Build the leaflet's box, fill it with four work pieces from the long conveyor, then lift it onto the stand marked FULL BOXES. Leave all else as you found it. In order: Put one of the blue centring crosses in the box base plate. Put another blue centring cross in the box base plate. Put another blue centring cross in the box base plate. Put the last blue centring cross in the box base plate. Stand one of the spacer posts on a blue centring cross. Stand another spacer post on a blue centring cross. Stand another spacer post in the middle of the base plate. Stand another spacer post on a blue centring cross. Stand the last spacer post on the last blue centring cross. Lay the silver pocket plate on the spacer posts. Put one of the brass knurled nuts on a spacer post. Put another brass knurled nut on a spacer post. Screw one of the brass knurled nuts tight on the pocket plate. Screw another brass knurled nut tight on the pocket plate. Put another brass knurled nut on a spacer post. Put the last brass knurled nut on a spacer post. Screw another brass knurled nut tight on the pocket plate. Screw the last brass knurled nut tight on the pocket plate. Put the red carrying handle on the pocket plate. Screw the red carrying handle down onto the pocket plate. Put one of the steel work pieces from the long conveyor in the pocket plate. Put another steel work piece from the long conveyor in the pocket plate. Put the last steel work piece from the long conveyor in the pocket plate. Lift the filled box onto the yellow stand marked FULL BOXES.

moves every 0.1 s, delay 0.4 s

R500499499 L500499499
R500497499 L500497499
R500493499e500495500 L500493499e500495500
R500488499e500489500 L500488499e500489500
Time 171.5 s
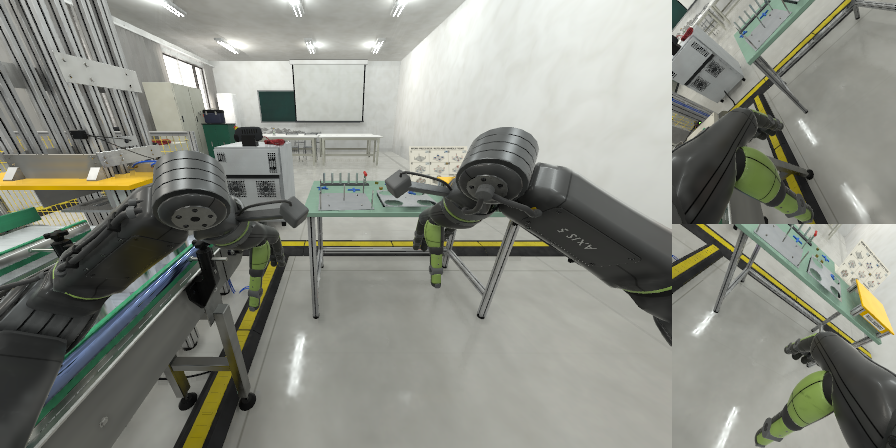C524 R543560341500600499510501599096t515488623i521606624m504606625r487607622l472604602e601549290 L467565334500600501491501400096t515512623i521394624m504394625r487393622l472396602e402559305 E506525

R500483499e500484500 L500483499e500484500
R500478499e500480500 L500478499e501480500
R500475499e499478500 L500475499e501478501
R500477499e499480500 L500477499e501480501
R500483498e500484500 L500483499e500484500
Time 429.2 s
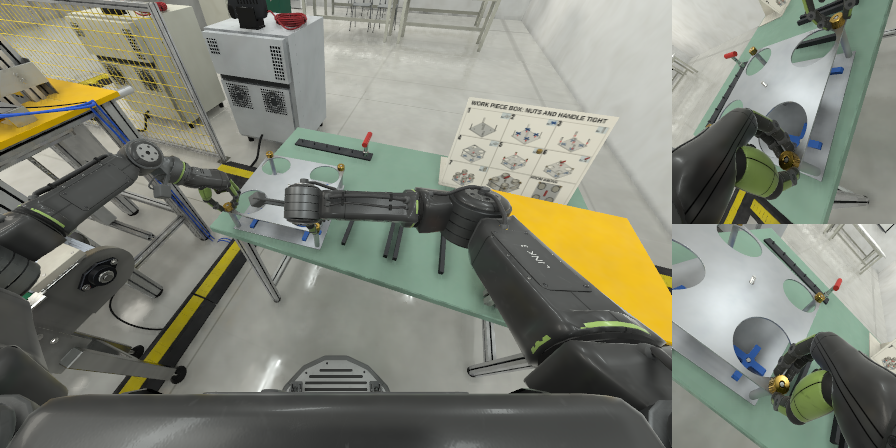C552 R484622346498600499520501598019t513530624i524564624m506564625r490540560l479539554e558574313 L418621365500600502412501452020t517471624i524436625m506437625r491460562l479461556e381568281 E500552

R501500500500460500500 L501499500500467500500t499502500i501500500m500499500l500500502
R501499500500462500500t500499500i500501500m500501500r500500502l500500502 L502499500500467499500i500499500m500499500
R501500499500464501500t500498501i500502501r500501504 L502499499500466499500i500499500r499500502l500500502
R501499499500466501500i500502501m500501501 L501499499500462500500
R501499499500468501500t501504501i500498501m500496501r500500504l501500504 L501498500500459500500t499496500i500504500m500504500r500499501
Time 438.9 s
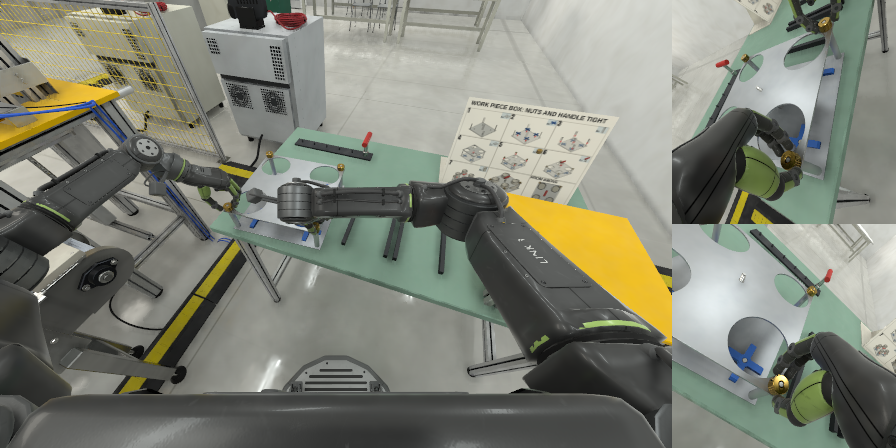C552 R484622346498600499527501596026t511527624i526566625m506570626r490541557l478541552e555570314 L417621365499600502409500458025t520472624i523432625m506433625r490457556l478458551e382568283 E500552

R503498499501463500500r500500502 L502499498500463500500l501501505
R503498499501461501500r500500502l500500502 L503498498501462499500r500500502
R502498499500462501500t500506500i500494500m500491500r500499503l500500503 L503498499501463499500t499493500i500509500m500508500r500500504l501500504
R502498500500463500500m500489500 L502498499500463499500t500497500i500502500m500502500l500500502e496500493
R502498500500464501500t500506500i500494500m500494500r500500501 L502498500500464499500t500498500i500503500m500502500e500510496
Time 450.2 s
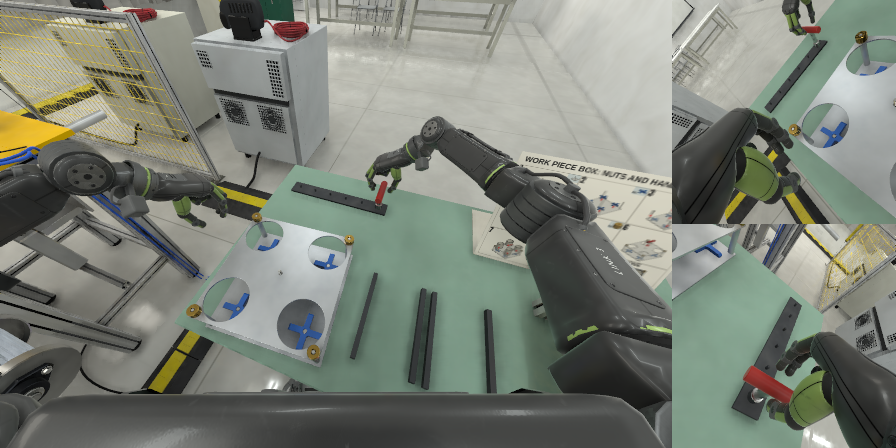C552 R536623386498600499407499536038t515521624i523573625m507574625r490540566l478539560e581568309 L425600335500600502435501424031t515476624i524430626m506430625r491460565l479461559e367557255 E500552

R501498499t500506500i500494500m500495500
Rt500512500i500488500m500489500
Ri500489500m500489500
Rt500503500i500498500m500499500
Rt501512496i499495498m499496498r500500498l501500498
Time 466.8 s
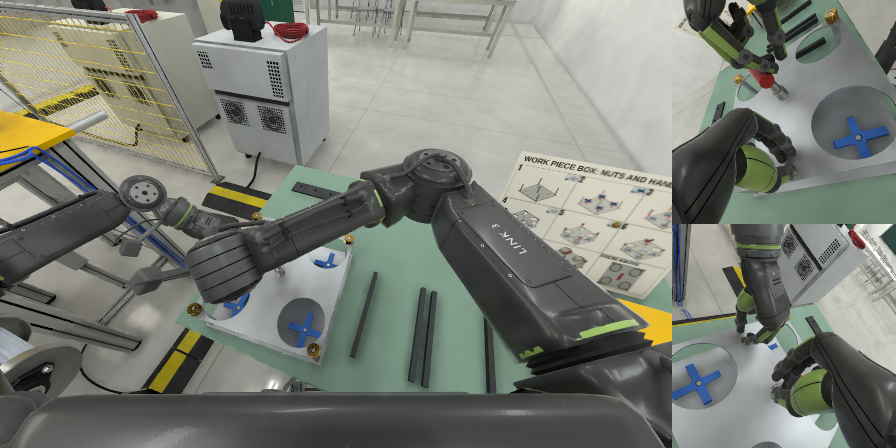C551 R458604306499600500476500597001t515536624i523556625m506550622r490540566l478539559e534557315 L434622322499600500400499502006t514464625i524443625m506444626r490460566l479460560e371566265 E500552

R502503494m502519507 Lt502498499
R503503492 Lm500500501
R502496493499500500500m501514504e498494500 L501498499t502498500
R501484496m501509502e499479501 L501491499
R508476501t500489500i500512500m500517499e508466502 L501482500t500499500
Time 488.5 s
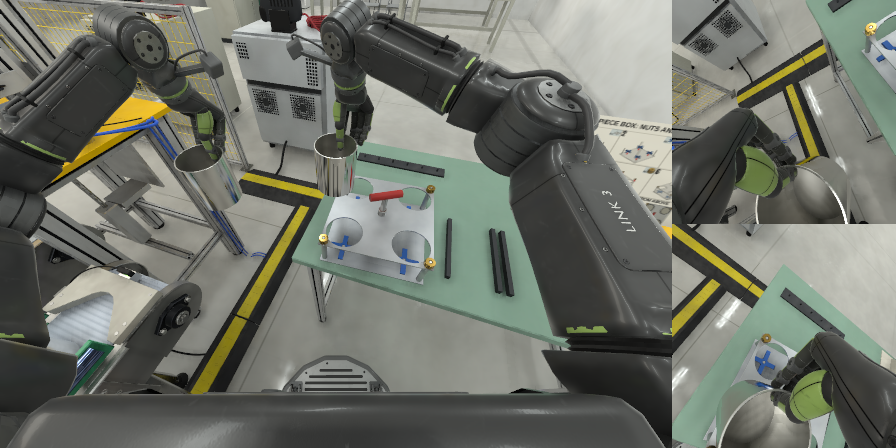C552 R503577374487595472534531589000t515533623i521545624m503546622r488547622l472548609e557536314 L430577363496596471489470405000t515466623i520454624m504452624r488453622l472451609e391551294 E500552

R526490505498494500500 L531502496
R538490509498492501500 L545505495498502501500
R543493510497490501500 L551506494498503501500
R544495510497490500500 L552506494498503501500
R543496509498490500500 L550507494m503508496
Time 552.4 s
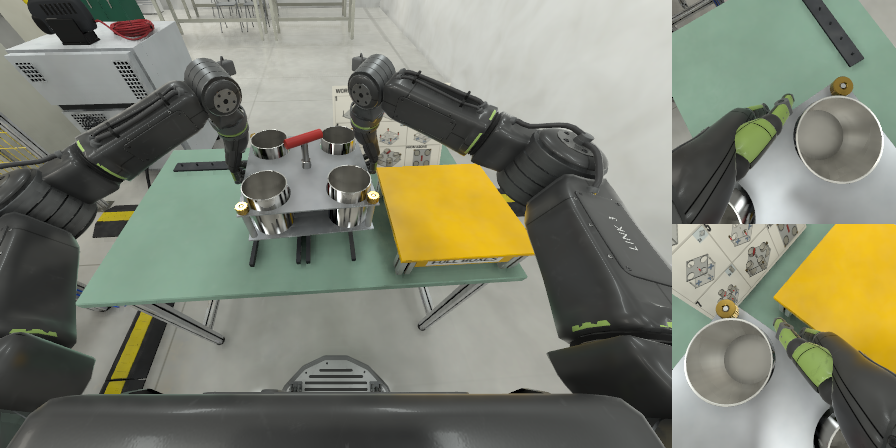C552 R502590375438577515577558526000t564596580i523581605m504584611r487579606l468568591e571550312 L452589369555578530582444495000t564404580i523420605m505416611r487421606l468431591e397557297 E500552

R484488496 L485489495 B499485498
R485488496499499497500 L486489495498499503500 B499486499
R486489496 L486489495i500506496 B500487498
R486489496 L486489496 B500487498
R486489497 L487489497 B500488498
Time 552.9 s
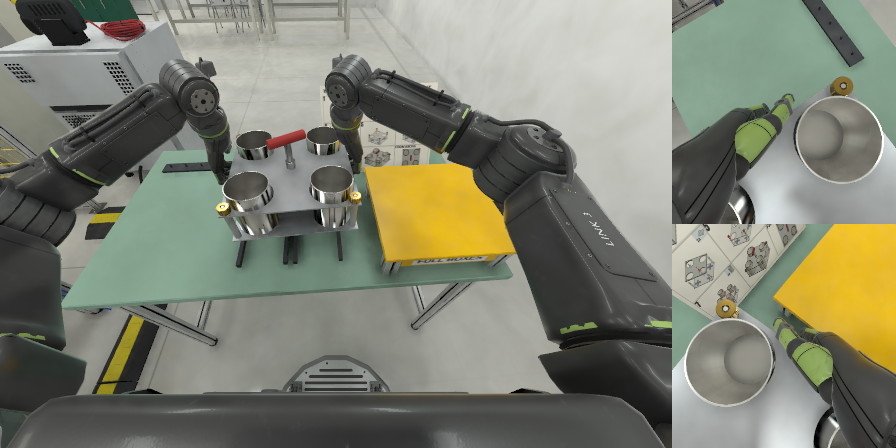C552 R493590375438577514577558527000t564596580i523581605m504584611r487579606l468568591e564550313 L444590369555578531582444495000t564404580i523420605m505416611r487421606l468431591e393557294 E500552

R488489496 L488489497498499503500 B500489499
R489488496 L489489496 B500489499
R489488495 L489489495 B500489499
R491488495i501493498 L491489495 B500490498
R491489496 L491489496 B500491498
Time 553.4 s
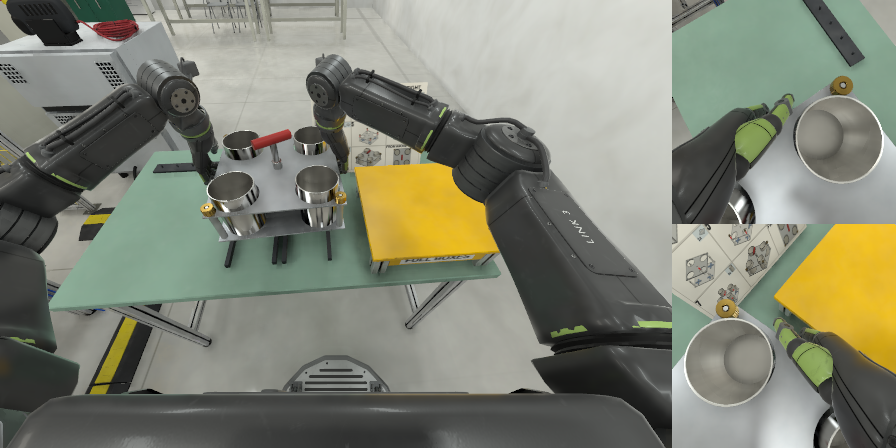C552 R485590376438577513577558528000t564596580i523580605m504584611r487579606l468568591e556549314 L436590368555578531583444496000t564404580i523419605m505416611r487421606l468431591e389557290 E500552

R492489496 L492490497i500507497 B500491499
R492489496l502494497 L493490497 B500492499
R494489496i500494497 L494490496 B499493499
R495489495500499497500 L495489496 B499494499
R495488494 L495489496499499503500 B500495500
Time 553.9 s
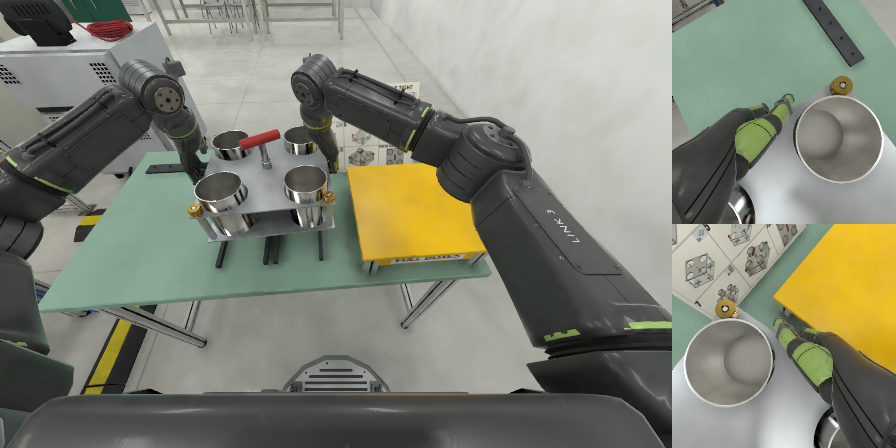C552 R478590376437577513577558528000t564596580i524580605m504584611r487579606l468568591e549549314 L429590368554578531583444496000t564404580i523419604m505416611r487421606l468431591e386557287 E500552

R496489495i499494497 L496488496 B500496500
R497489496l500493496 L497489497 B500496499
R498490496 L498490497i501507498 B500496499
R500489495 L500489497
R501489495 L501489496 B500499500
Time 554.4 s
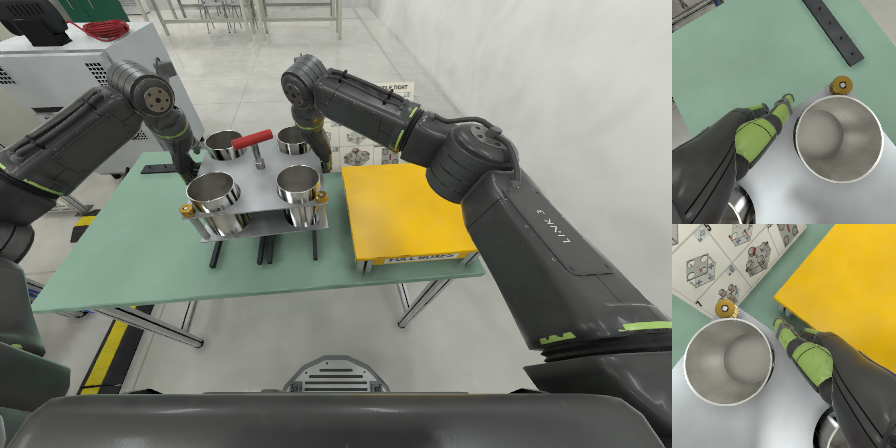C552 R475590376437577513577558529000t564596580i524581605m504584611r487579606l469569591e546549314 L425590368554578532583444497000t564404580i523419605m505416611r487421606l468431591e385557286 E500552

hold
R500489495499500496500
hold
L502489497l502507495
Rl502494496
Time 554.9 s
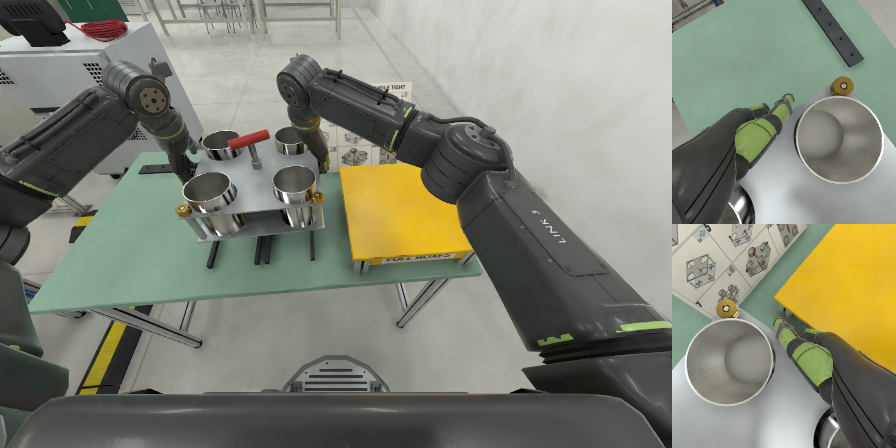C552 R473590376437577513576558529000t564596580i523581605m504584611r487579606l468569591e544549313 L424590368554578532583444497000t564404580i524420605m505416611r487421606l468431591e384557285 E500552

Li500506497
Ri501493497 Li499506497
hold
hold
R517489496e500490500 L516489497l500507496
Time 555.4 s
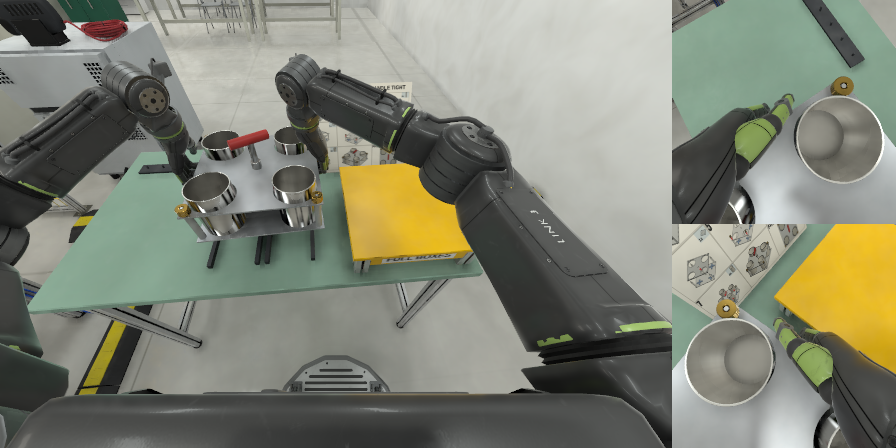C552 R473590376438577513577557529000t564596580i523581605m504584611r487579606l468569591e544549313 L423590368554578532583444497000t564404580i524420605m505416611r487421606l469431591e384557285 E500552

R532489496l501493496 L532489497i500507496
R545489498 L545489497
R548490497 L548489498
R548490497499501497500 L548489498
R547490497 L546490498498501502500l502508496
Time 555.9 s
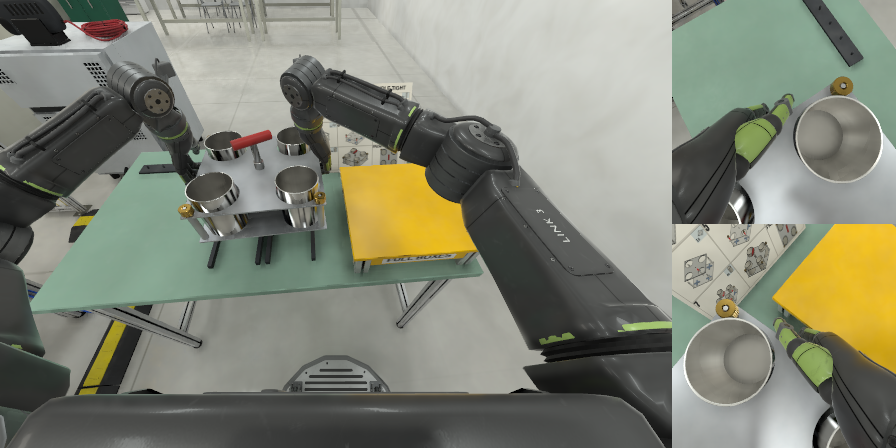C552 R477591376438577513577557529000t564596580i524580605m504584611r487579606l469569591e547549313 L428590368554577532582444497000t564404580i523419605m505416611r487421606l468431591e386558286 E500552

R546490497e526494496 L546491497
R547490496499501496500i500494496 L546491497
R549490496 L549490498498501503500i500506497e540492526
R550490497499501497500 L550490498l501508497e541489524
R550490498 L550490498499501503500
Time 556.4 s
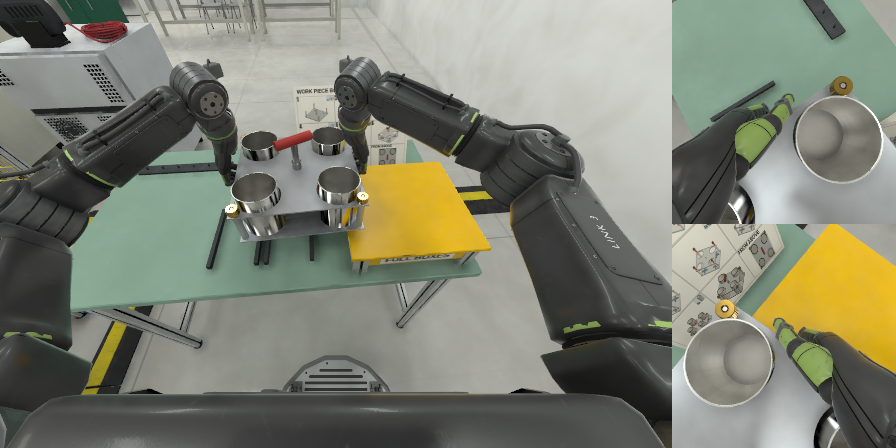C552 R500591376437577514577558528000t564596580i524580605m504584611r487579606l468569591e567551313 L450590369555577532582443496000t564404580i523420604m505416611r487421606l468431591e395559296 E500552

R549489497500501497500i499494497 L548490497
R548490497e521493489 L547490497499501503500i501506498l502507496
R547490497499501496500l501494497 L547491497
R547489497499502496500 L547490498498501502500
R548489497 L547491498
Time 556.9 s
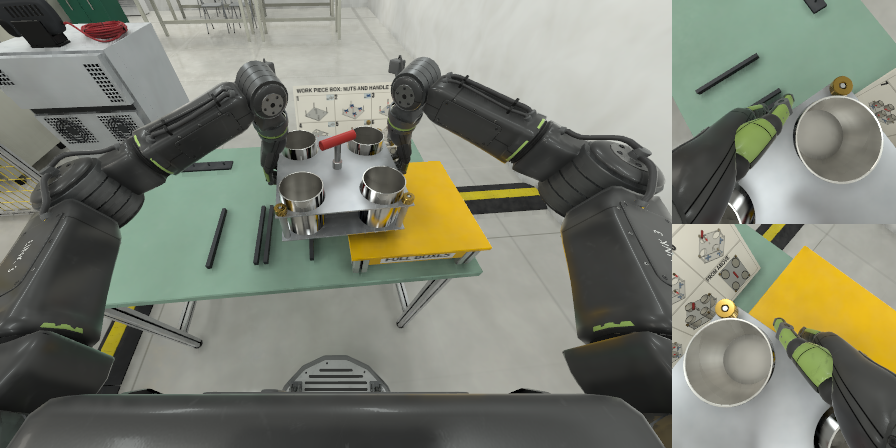C552 R526591376438577515577557527000t564596580i523580604m504584611r487579606l468569591e586552307 L476590370555577531582443494000t564404580i523420604m505416611r487421606l468432591e411558306 E500552

R547490497i501494498 L546490497i500507497
R546490498499501497500 L546490497499501503500
R545490497 L545491497e554483501
R541491497500502496500 L541493496e550478499
R529497497 L528498496499500502500e539481498
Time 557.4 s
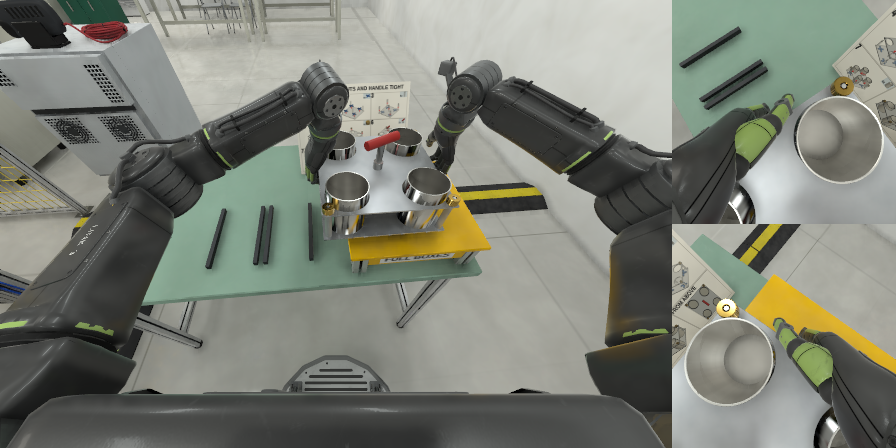C552 R551592376438577517578557526000t564596580i522581604m504584611r487579606l468569591e601552297 L501591371556577530582443493000t564404580i524420605m505416611r487421606l469432591e431557312 E500552

R514503497e498498503 L514503496e527487497
R502504498l501493497e495501505 L502504497i500506497e518493497
R497501498 L497502497
R496497498i500493497 L496498496l501507495
R498496497 L498497495
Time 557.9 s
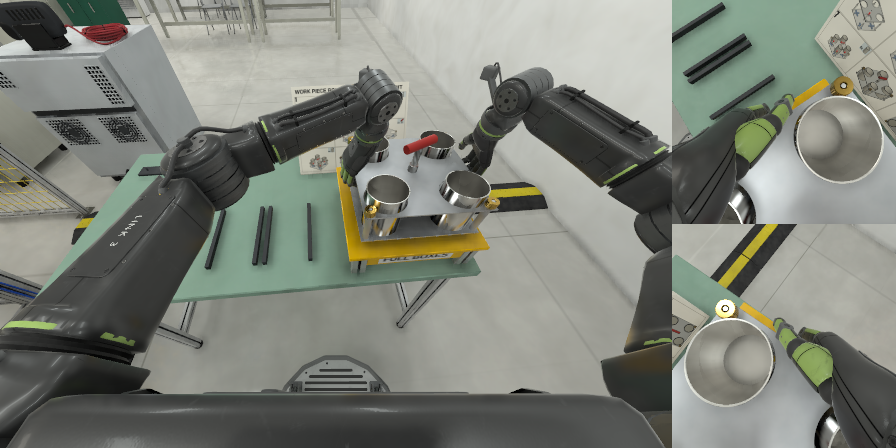C552 R572595376439577518579557525000t564596580i523581605m504584611r487579606l468569591e609554289 L522594371557577530582443491000t564404580i523420605m505416611r487421606l469432591e450553313 E500552

R499498497 L499498494
R499501497 L499501495
R499507497i500495498 L499504496l500507496
R499511497 L499509496i499505498l500506497
R499510497i500499500l501498499 L499508496
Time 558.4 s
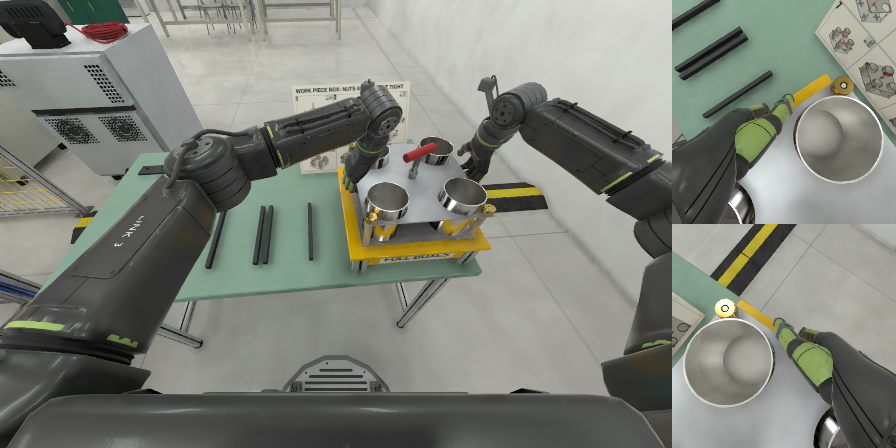C552 R573600376439577519579556525000t564596580i523579604m504584611r487579606l468568591e611555288 L523599372557577530582443491000t564404580i523420605m505416611r487421606l469431591e452553313 E500552

Ri500504502l500502501 Li499500500l500501500
Ri500505502l499505502 Li500495502l500500501
Ri500505502l499505502 Ll499497502
Rl499504502 Li501496502l499495503
Ll500495503
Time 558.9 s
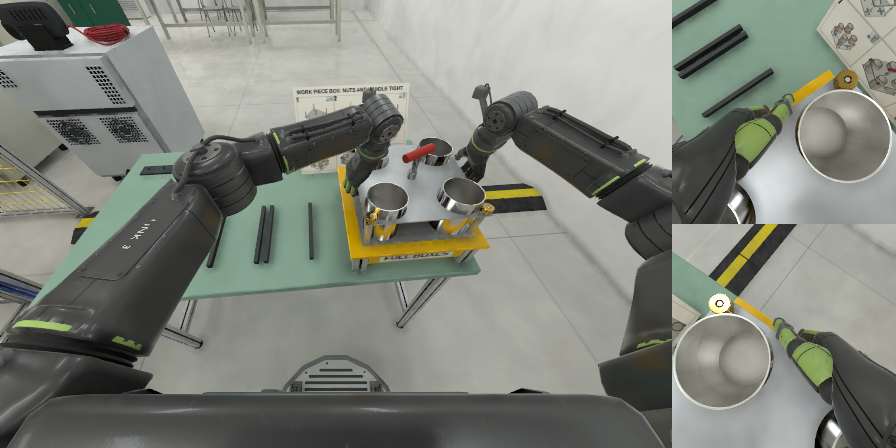C552 R573603378441578519580555525000t564596580i523575603m504584611r487579606l470562588e611557291 L524602373556577530582444491000t564404580i523426602m505416611r487421606l469438587e454556315 E500552

L498499498
R498499498 L497500497
hold
L497499499
L498498499
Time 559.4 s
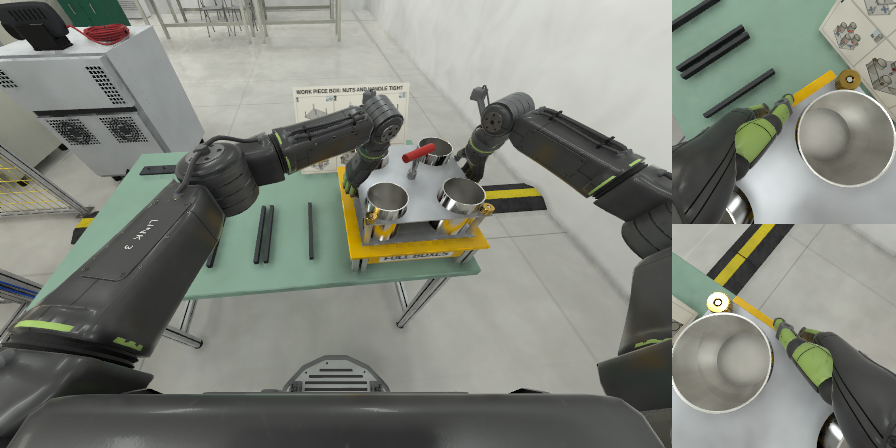C552 R573604378441579518580554524000t564596580i523581605m504584611r487579606l468569591e610557291 L523603373555579529583445492000t564404580i523420605m505416611r487421606l469432591e455556315 E500552

hold
R500498499 L498498498
R508498499 L490498498
R517498500 L480499497
R522498501 L475499497
R522497501 L474497497
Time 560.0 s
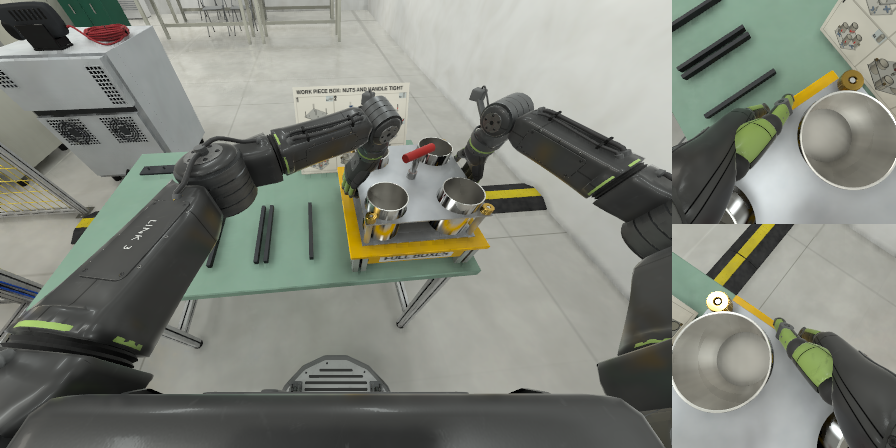C552 R573604377441579518580554524000t564596580i523581605m504584611r487579606l468569591e610557292 L522603372555579529583445492000t564404580i523420605m505416611r487421606l469432591e454556315 E500552

R522487500500500500500 L476487496e479493501
R519474498 L480475494e481487500
R515463496 L485464493e486482500
R511459495 L488460492e491480499
R509457495 L490457493
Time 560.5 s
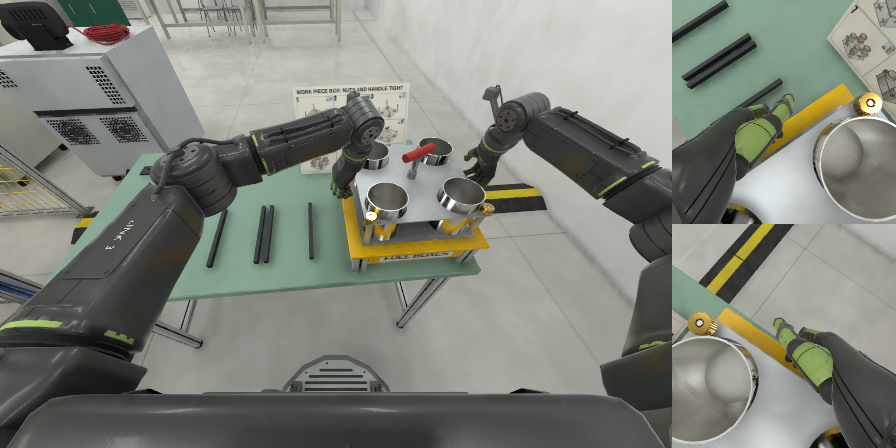C552 R582604378441579518580554524000t564596580i523581605m504584611r487579606l468569591e612557290 L513603372555578529583445492000t564404580i523420605m505416611r487421606l469432591e444557316 E500552

R509459495 L490460494
R508464496 L491465495
R505471496e498486501 L493472495
R502483497 L495483496
R500493498 L498493498
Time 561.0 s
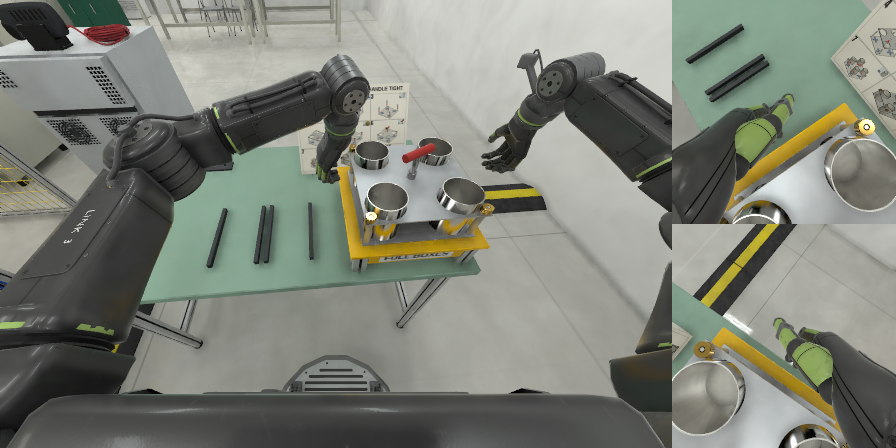C552 R590586377441579518580554524000t564596580i523581605m504584611r487579606l468569591e613551288 L505585369555578529583445492000t564404580i523420605m505416611r487421606l469432591e436548315 E500552

hold
hold
hold
hold
R499498499
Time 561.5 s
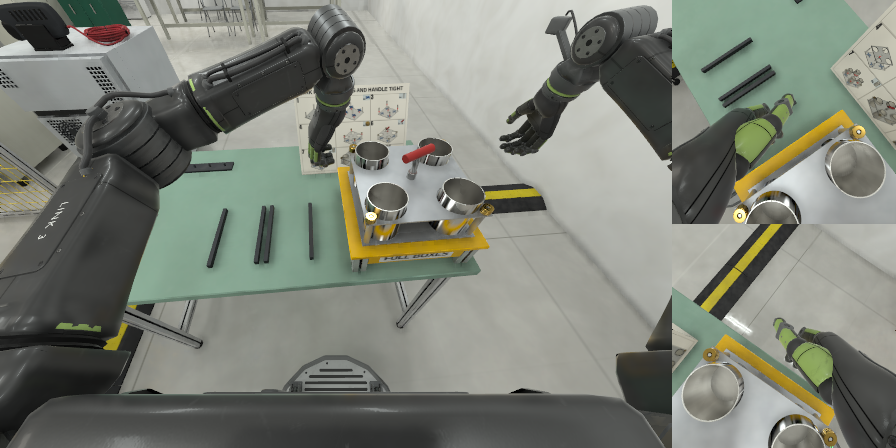C552 R593574376441579518580554524000t564596580i523581605m504584611r487579606l468569591e613545288 L503574367555579529583445492000t564404580i523420605m505416611r487421606l469432591e435542315 E500552

L499498499
hold
hold
hold
hold
